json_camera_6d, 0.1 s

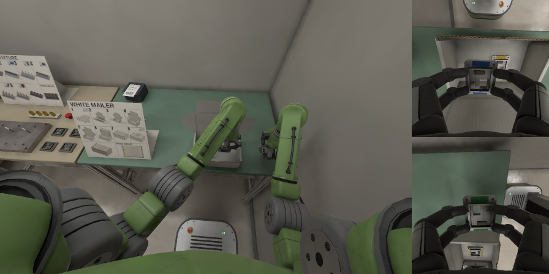R 286 60 707, 1 51 86, -5 86 -51, 38, tips 18 -27 130, 18 27 130, -18 27 130, -18 -27 130. L 88 39 722, 0 52 86, -100 -5 3, 38, tips 18 27 130, 18 -27 130, -18 -27 130, -18 27 130. Base. Head 4 56. Camera 1596, 0 -56 -83
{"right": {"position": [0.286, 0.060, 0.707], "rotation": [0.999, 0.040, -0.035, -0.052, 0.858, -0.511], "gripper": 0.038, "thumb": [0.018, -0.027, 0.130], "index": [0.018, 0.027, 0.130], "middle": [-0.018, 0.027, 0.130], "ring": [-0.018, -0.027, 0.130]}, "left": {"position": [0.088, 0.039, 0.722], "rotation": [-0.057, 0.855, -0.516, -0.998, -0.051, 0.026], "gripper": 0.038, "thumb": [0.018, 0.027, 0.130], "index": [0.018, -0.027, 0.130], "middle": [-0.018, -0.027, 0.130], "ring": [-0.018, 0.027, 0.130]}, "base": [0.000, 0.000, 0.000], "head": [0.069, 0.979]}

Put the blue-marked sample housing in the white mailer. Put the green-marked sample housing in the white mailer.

{"right": {"position": [0.285, 0.060, 0.706], "rotation": [0.999, 0.040, -0.034, -0.052, 0.856, -0.514], "gripper": 0.024, "thumb": [0.018, -0.019, 0.127], "index": [0.018, 0.014, 0.125], "middle": [-0.018, 0.015, 0.126], "ring": [-0.018, -0.015, 0.126]}, "left": {"position": [0.087, 0.039, 0.722], "rotation": [-0.057, 0.857, -0.512, -0.998, -0.047, 0.033], "gripper": 0.023, "thumb": [0.018, 0.019, 0.126], "index": [0.018, -0.015, 0.125], "middle": [-0.018, -0.015, 0.125], "ring": [-0.018, 0.016, 0.126]}, "base": [0.000, 0.000, 0.000], "head": [0.068, 0.978]}
